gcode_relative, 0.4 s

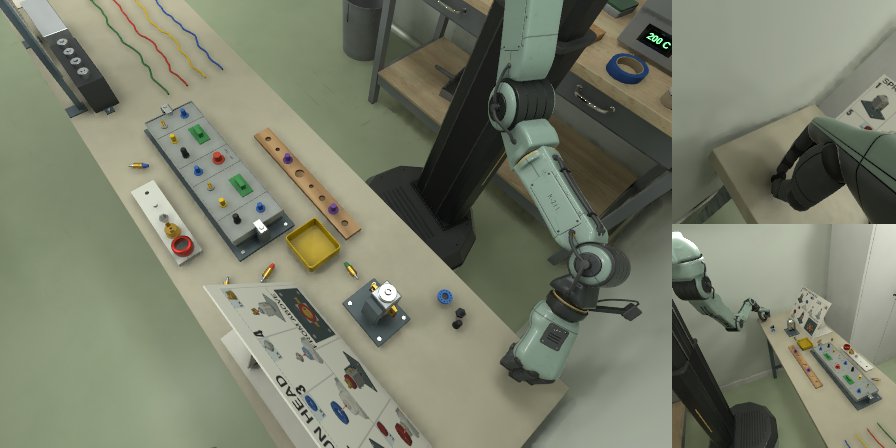R 333 645 25, 4 3 -100, 84 55 5, 0, tips 20 40 148, 22 68 150, 8 52 87, -13 49 77. Camera 744 554 799, -24 -41 -88, -90 44 4

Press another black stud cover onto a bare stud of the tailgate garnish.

G91 G1 X1.8 Y-7.0 Z50.1 A0.0 B0.0 C0.0 S0.0
M100 (thumb) 0.1 2.2 -0.4
M100 (index) -0.1 -2.7 -0.7
M100 (middle) 0.1 0.2 -4.9
M100 (ring) 0.0 0.2 -2.4
